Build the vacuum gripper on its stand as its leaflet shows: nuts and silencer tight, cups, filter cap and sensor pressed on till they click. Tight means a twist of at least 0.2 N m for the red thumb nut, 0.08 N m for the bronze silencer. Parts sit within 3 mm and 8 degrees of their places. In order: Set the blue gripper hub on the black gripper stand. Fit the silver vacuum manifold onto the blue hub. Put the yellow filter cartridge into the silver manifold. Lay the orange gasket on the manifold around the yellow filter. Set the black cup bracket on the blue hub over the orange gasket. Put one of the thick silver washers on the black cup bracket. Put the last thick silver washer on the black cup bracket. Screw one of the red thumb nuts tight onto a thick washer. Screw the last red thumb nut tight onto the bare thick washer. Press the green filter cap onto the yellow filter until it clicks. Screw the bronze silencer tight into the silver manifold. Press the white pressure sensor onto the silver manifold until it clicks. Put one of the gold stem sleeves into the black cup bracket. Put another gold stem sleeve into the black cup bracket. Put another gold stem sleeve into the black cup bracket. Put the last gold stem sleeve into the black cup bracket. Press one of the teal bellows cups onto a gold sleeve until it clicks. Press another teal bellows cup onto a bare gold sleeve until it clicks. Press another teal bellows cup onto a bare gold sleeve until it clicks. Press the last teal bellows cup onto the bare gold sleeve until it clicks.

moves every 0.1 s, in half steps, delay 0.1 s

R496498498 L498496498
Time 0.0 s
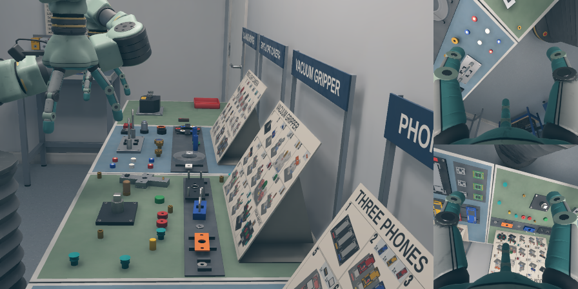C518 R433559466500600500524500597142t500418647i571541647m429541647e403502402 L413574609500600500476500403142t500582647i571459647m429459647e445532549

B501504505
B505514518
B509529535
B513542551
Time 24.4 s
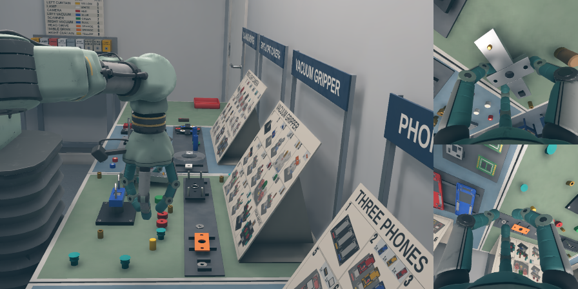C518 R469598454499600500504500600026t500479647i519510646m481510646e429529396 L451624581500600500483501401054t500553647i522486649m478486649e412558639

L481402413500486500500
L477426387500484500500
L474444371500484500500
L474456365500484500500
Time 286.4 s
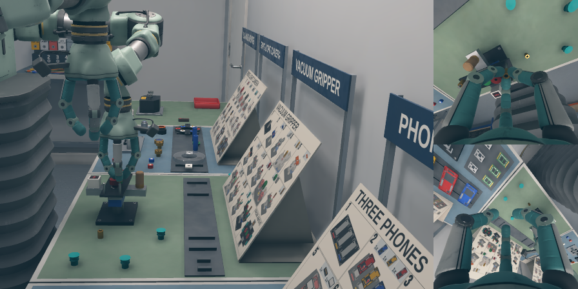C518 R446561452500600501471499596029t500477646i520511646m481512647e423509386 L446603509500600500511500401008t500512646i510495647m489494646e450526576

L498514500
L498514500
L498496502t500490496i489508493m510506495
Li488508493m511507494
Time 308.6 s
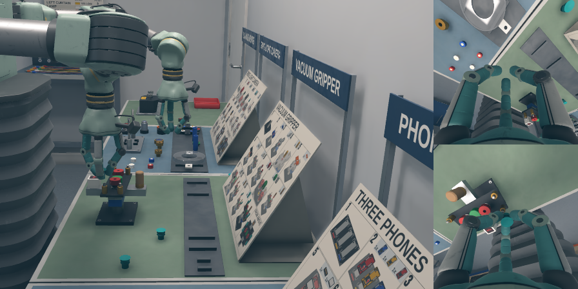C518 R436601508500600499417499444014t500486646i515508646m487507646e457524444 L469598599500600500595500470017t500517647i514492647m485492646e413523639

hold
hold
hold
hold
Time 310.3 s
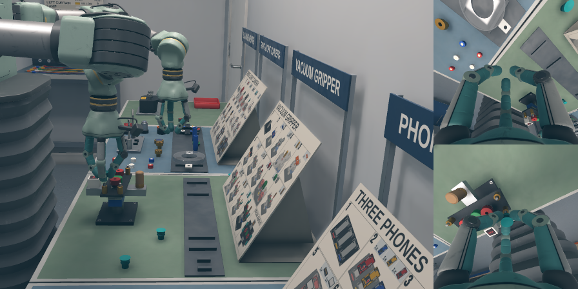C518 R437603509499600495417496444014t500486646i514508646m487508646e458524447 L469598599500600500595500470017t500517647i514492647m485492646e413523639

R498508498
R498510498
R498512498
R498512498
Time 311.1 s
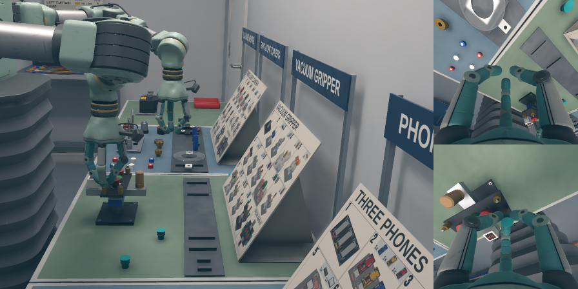C518 R437606509499600495417496444014t500487646i515509646m487508646e458526447 L469598599500600500595500470017t500517647i514492647m485492646e413523639

hold
hold
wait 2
R498498496500498500500
hold
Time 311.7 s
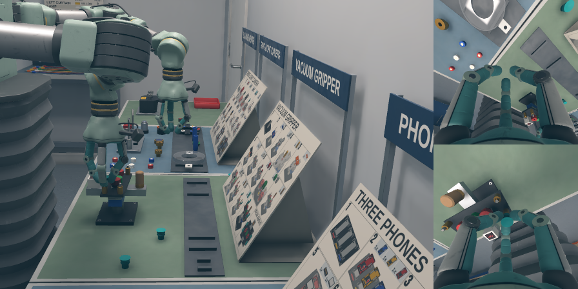C518 R437605509498600495418496443014t500487646i515508646m487508646e458526447 L469598599500600500595500470017t500517647i514492647m485492646e413523639

R500498496500496500500
hold
hold
hold
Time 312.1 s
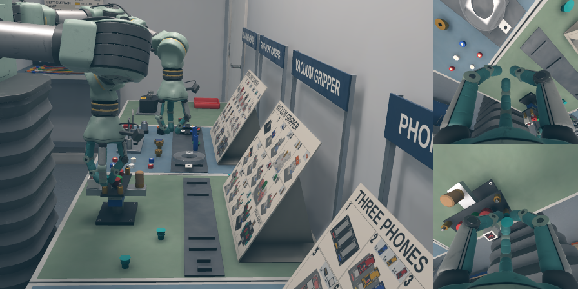C518 R437605509498600495418496442014t500487646i515509646m487508646e458526447 L469598599500600500595500470017t500517647i514492647m485492646e413523639

Rt500506497i491495495m507496496
Rt500502499i497498499m503498499
Rt500499500i501500500m499500500
Rt500498500i502501500m498501500
Rt500497500i503502500m497502500
Rt500497500i503502500m497502500
Rt500497500i502501500
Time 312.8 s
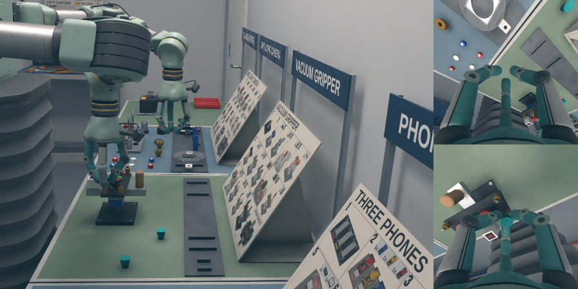C518 R437605508499600495418496442020t500483646i517510646m484509647e458526447 L469598599500600500595500470017t500517647i514492647m485492646e413523639

Rt500497500i500500501
R498494498i499500500
R498474498t500498500i499500500
R502454492i500500499
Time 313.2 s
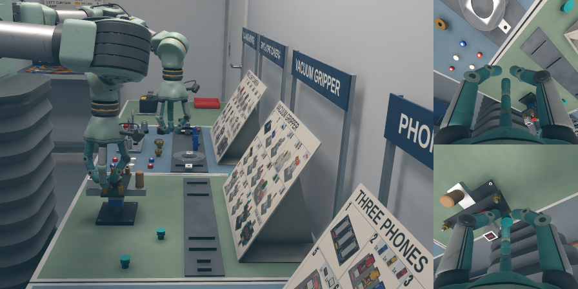C518 R437605508498600495418496442025t500480646i518511647m482510647e458525447 L469598599500600500595500470017t500517647i514492647m485492646e413523639

R512446463502508500500i501500500m499500500
R526456430502516500500i501500500
R538488400502524498500
R545518383504530498500
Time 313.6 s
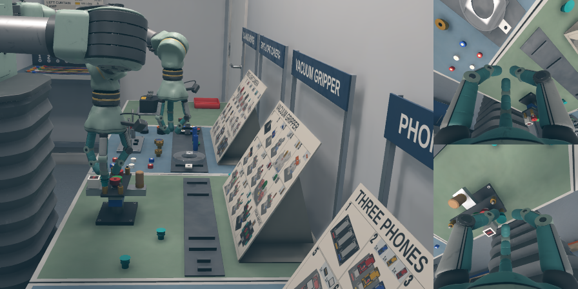C518 R441598501499600496415497447026t500479646i518510646m482510647e456520437 L469598599500600500595500470017t500517647i514492647m485492646e413523639

R549542375504536498500
R549554375504538498500
R549558375504540498500
R549558377502538498500
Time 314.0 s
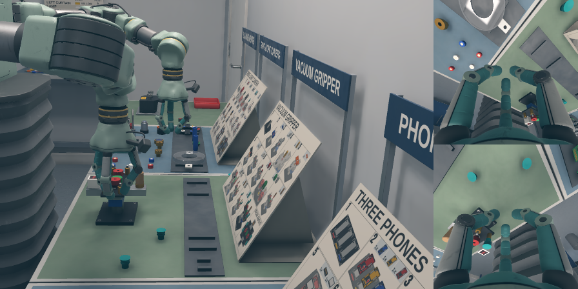C518 R449605482499600498406498465026t500479646i518510646m482510647e449525416 L469598598500600500595500470017t500517647i514492647m485492646e413523639

R545564383502536498500
R540570395502530498500
R528572424502522498500
R515566453
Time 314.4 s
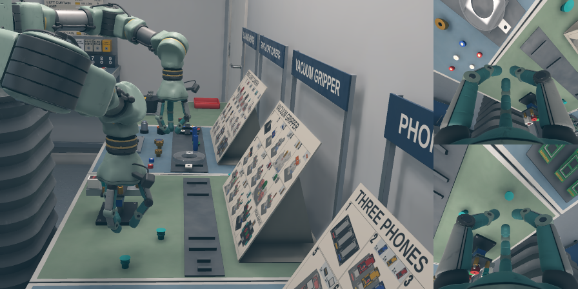C518 R456616465499600500402499482026t500479646i518510646m482510647e440531402 L469598598500600500595500470017t500517647i514492647m485492646e413523639

R507544480500506498500
hold
R498506498
hold
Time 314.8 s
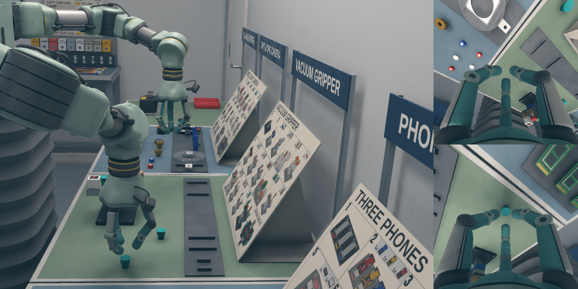C518 R457622463500600500401500485026t500479646i518510646m482510647e439535401 L469598598500600500595500470017t500517647i514492647m485492646e413523639

hold
hold
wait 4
R498498500
hold
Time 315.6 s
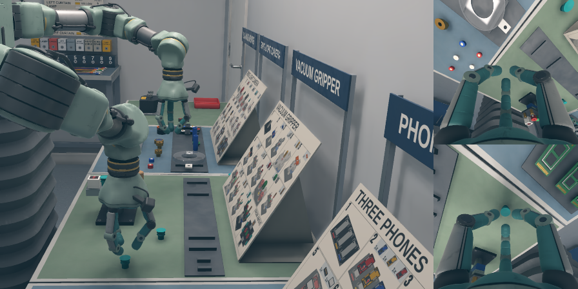C518 R457622463500600500401500484026t500479646i518510646m482510647e438535401 L469598598500600500595500470017t500517647i514492647m485492646e413523639

R498498502
hold
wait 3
R498510498t500498500i502501500m498502500
R498524500502502500500e505512510
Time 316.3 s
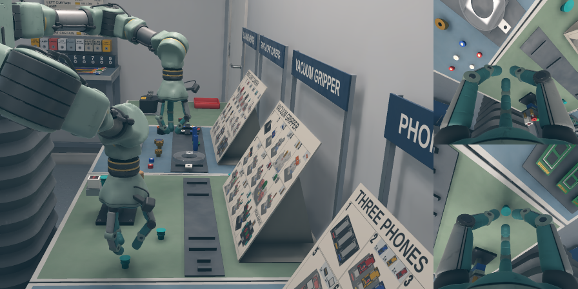C518 R457623463500600500401500484028t500478647i519511646m481511647e439535401 L469598598500600500595500470017t500517647i514492647m485492646e413523639

R498536500t500498500
R498542500
R498536498
R498528498500500500500
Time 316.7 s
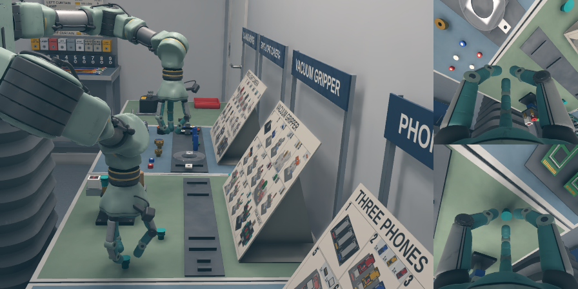C518 R457628463500600501401500485030t500477647i520511646m480512647e439538402 L469598598500600500595500470017t500517647i514492647m485492646e413523639

R496516498
hold
hold
hold
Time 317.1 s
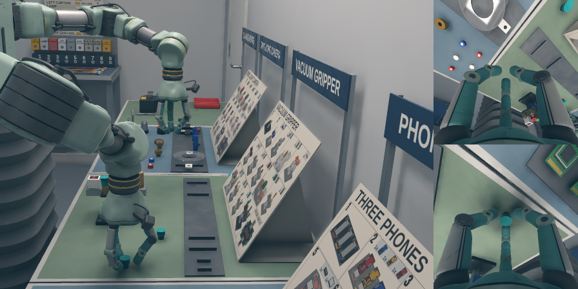C518 R456631463500600500401500485031t500477647i520511646m480512647e439539403 L469598598500600500595500470017t500517647i514492647m485492646e413523639

R498498500
hold
Rt500505500i496498500m505497500
hold
Rt500505500i496498500
Rt500505500i496498500m505497500
Rt500505500i496498500m505497500
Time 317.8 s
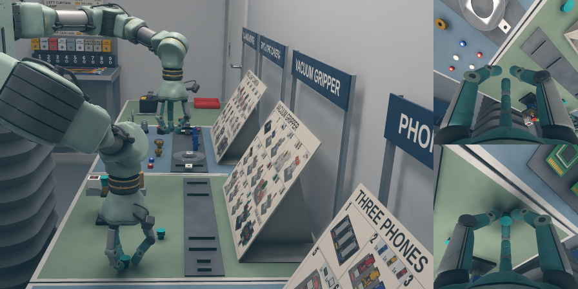C518 R456631463500600500401500485019t500483647i516509646m485509647e439539403 L469598598500600500595500470017t500517647i514492647m485492646e413523639

Rt500505500i496498500m505497500
Rt500501499i498499499m502498498
Rt500504497i494496496m506496496
Rt500508496i490494494m510494494
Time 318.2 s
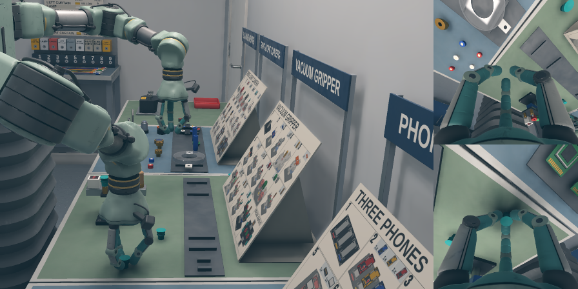C518 R456631463500600500401500485016t500484647i515509647m486508647e439539403 L469598598500600500595500470017t500517647i514492647m485492646e413523639

Rt500509496i489494494m511494494
R497490510i490494495
R492474529
R485452557500498500500
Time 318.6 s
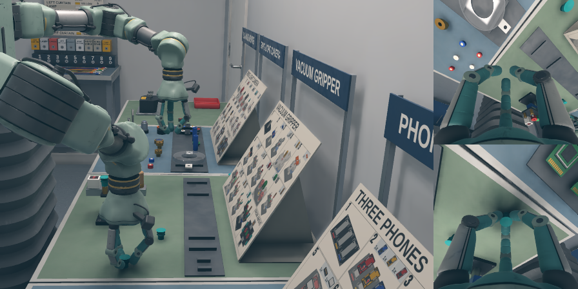C518 R456630464500600500401500485014t500485646i514508646m487507646e439539404 L469598598500600500595500470017t500517647i514492647m485492646e413523639

R479432585500494500500
R474416606500490500500
R471408618500486500500
R469404622500484500500
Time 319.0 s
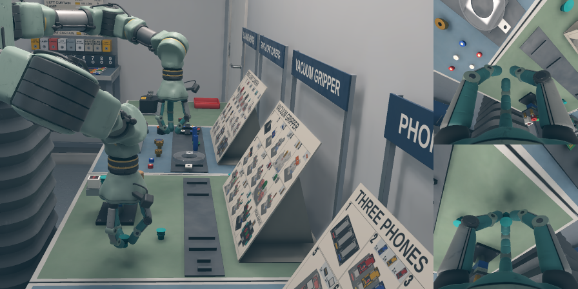C518 R453619479500600501402500481014t500485646i514508646m487507646e446535413 L469598598500600500595500470017t500517647i514492647m485492646e413523639

R467402622500484500500
R467406620500484500500
R467410618500486500500
R472434602500488500500
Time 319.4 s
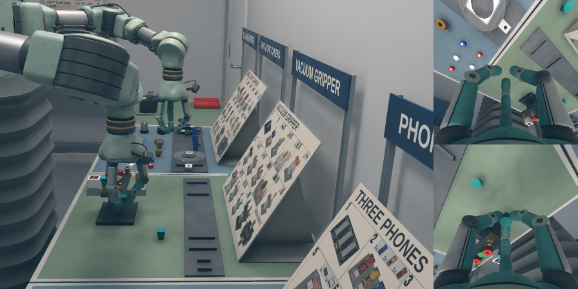C518 R449606496500600500403500474014t500485646i514508646m487507646e454528430 L469598599500600500595500470017t500517647i514492647m485492646e413523639

R481470577
R487498545
R493508520
hold
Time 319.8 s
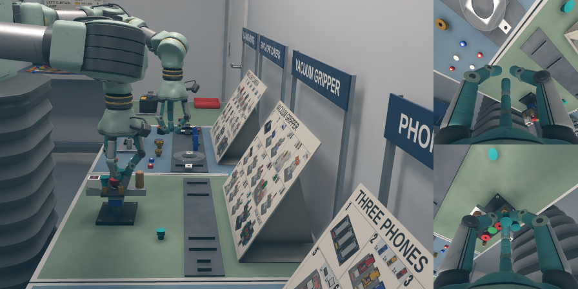C518 R446601508500600500405500470014t500485646i514508646m487507646e457526440 L469598599500600500595500470017t500517647i514492647m485492646e413523639

hold
hold
Ri491493495m511495495
hold
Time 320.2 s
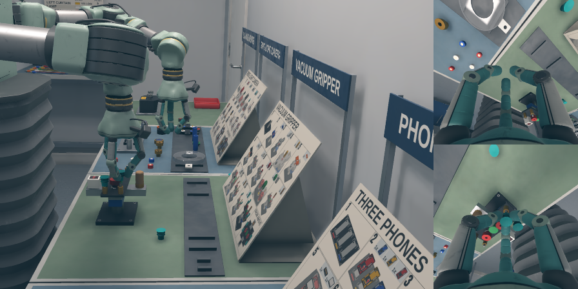C518 R446601508500600500405500470014t500485646i514508646m487507646e457527441 L469598598500600500595500470017t500517647i514492647m485492646e413523639

hold
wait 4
R496498496
hold
hold
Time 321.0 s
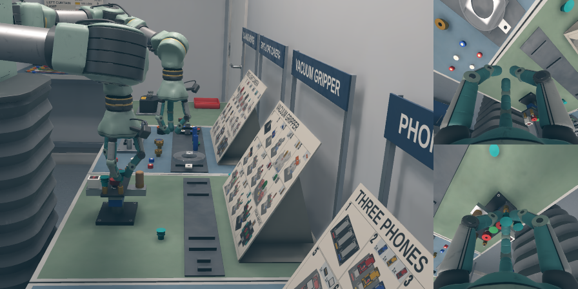C518 R446601509500600500405500470014t500485646i514508646m488507646e457527441 L469598599500600500595500470017t500517647i514492647m485492646e413523639

R498498496
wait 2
R498500498
R498502498
R498506498
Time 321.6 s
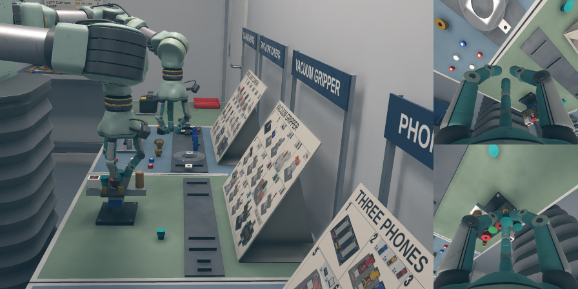C518 R446602508500600500405500470014t500485646i514508646m488507646e457527441 L469598599500600500595500470017t500517647i514492647m485492646e413523639

R498506498
R498506498
R498506498
R498508498
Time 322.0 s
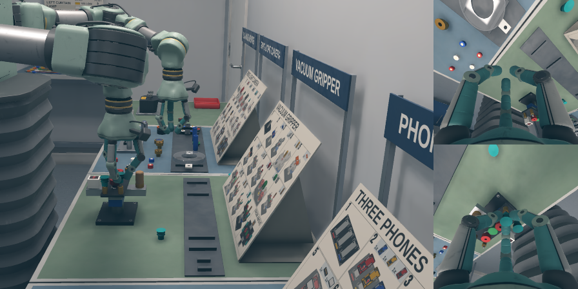C518 R446603508500600500405500470014t500485646i514508646m488507646e457528441 L469598599500600500595500470017t500517647i514492647m485492646e413523639

R498510498e500502506
R498512498
R498514498
R498510498
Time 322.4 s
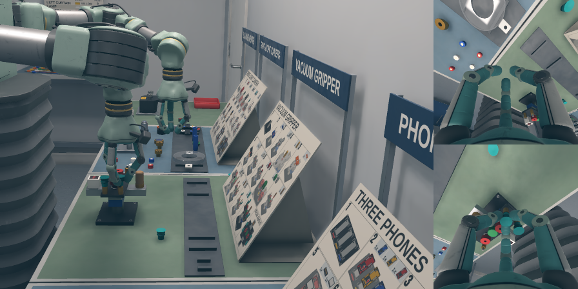C518 R446605509500600500405500470014t500485646i514508646m488507646e457528441 L469598599500600500595500470017t500517647i514492647m485492646e413523639

R498506496
Ri490494495m509494495
hold
R498498498
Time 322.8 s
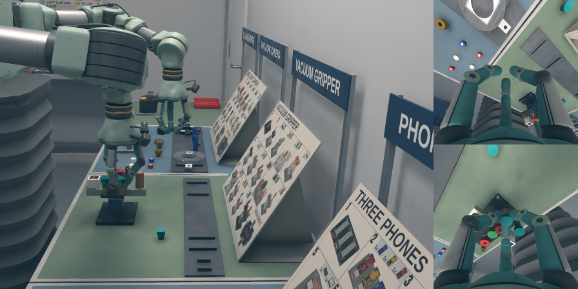C518 R446606508500600500405500470014t500485646i514508646m488507646e457529441 L469598598500600500595500470017t500517647i514492647m485492646e413523639

hold
hold
hold
R498498498
hold
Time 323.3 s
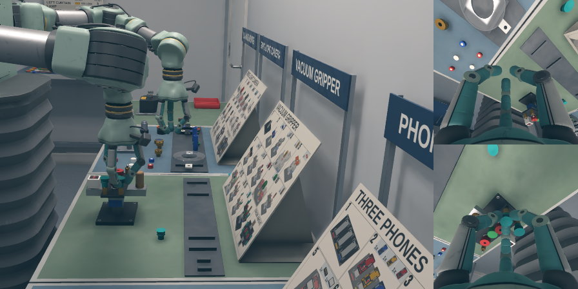C518 R446605508500600500405500470017t500484647i516509647m487508647e457529441 L469598599500600500595500470017t500517647i514492647m485492646e413523639

Rt500504498i495497498m505497498
Rt500501500i500499500m501500500
Rt500498500i501501500m499501500
Rt500497500i502501500m498501500
Rt500496500i503502500m497502500
hold
Ri501500500
Rm498501500
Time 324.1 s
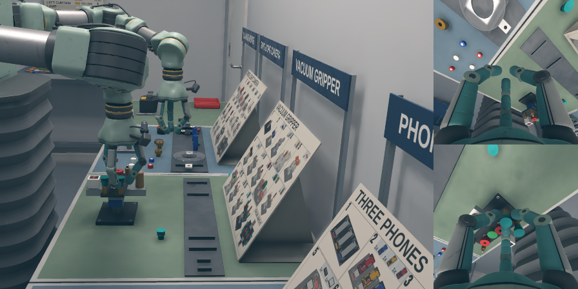C518 R446606508500600500405500470023t500480647i518510647m484510647e457529441 L469598599500600500595500470017t500517647i514492647m485492646e413523639

R498484496t500499500i499500500m498501500
R498462496i500501500
R509440479500508500500
R523428449500520500500m499500500
R539440414498534500500
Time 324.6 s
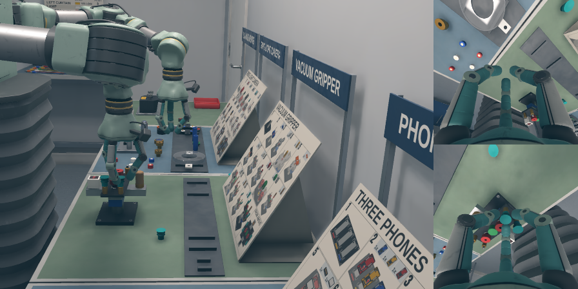C518 R447600507500600500404500471025t500479647i518510647m482511647e456524438 L469598599500600500595500470017t500517647i514492647m485492646e413523639

R553464387500546500500
R560488370500556500500
R564504364500562500500
R566510362498566500500
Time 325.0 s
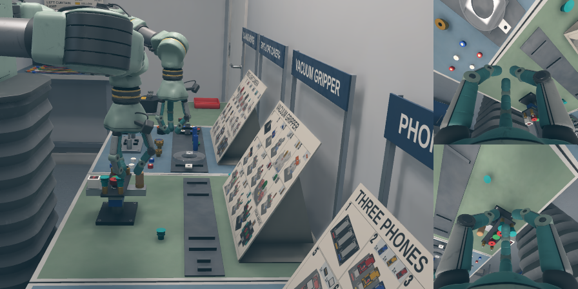C518 R455595491500600500400500495026t500479647i518511647m482511647e450522419 L469598598500600500595500470017t500517647i514492647m485492646e413523639

R566512362498566500500
R566510364498562500500
R564510366498554500500
R557508380500542498500
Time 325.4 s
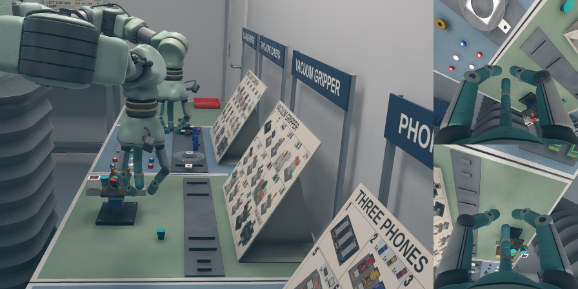C518 R466597470499600500404499529026t500479647i518511647m482511647e441523403 L469598598500600500595500470017t500517647i514492647m485492646e413523639

R544508401500530498500
R530506430
R516502461
R505500482498502500500
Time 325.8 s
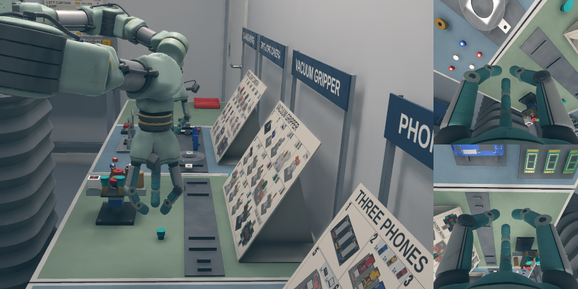C518 R473598454500600500411500545026t500479647i518511647m482511647e436524396 L469598598500600500595500470017t500517647i514492647m485492646e413523639

hold
hold
R498496500
hold
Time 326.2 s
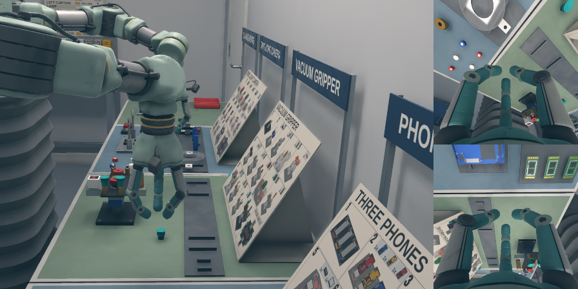C518 R474598453500600499411500545026t500479647i518511647m482511647e436524396 L469598598500600500595500470017t500517647i514492647m485492646e413523639

hold
R498496500e504500504 Le504506498
Re502504504 L498496500e504510498
Re502510502 Le502516498
Re500516502 L498494500e502518498
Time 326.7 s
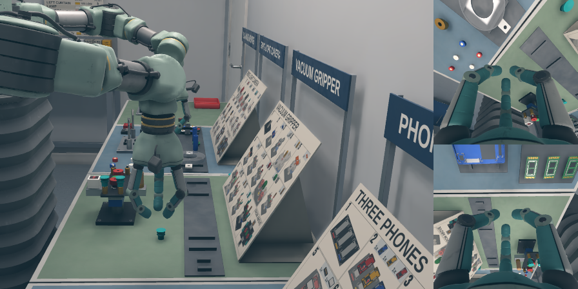C518 R474598453500600499411500545026t500479647i518511647m482511647e436524396 L469598598500600500595500470017t500517647i514492647m485492646e413524639

Re500520500 Le502522498
Re500522500 Le500524498
Re498524500 Le502528498
Re498524502 Le502528498
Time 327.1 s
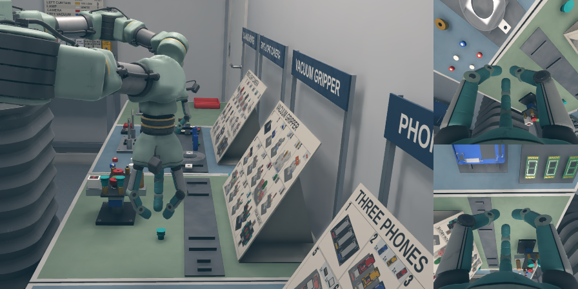C518 R474598453500600499411500545026t500479647i518511647m482511647e435527396 L469598599500600500595500470017t500517647i514492647m485492646e412527639

Re498528502 Le502530496
Re498528502 L498496498e502530496
Re498526504 Le502528496
Re500522504 Le502526496
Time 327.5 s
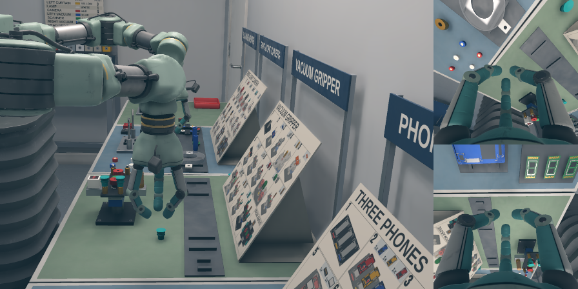C518 R474598453500600499411500545026t500479647i518511647m482511647e434531395 L469598598500600500595500470017t500517647i514492647m485492646e411532639

R498498500e500520504 Le504522496
Re502516504 L498498498e504518496
Re502512504 Le504514496
hold
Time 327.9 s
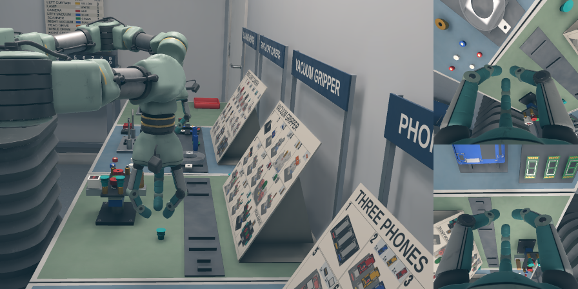C518 R474598453500600499411500545026t500479647i518511647m482511647e434534396 L469598598500600500595500470017t500517647i514492647m485492646e411535639

hold
hold
hold
R495506518t500498500i501501500m499501500
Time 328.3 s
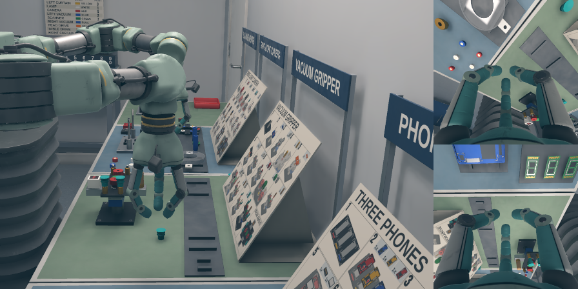C518 R474598453500600499411500545026t500479647i518511647m482511647e434534396 L469598598500600500595500470017t500517647i514492647m485492646e411535639

R494516538t500497500i502501500m498501500
R492528571500490500500t500498500i502501500
R492536595500478500500
R491542613502464500500
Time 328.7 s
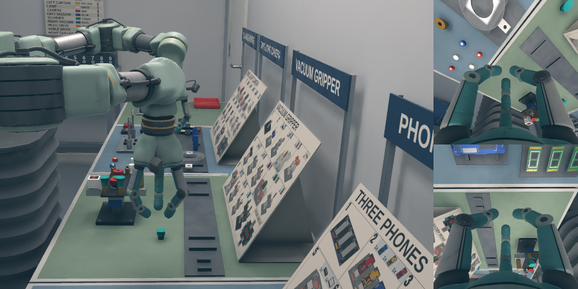C518 R473602462500600499409500542030t500477647i520512647m480511647e439536401 L469598598500600500595500470017t500517647i514492647m485492646e411535639

R489546621502454500500
R489548625502446500500
R489552623502444500500
R489558613502448500500
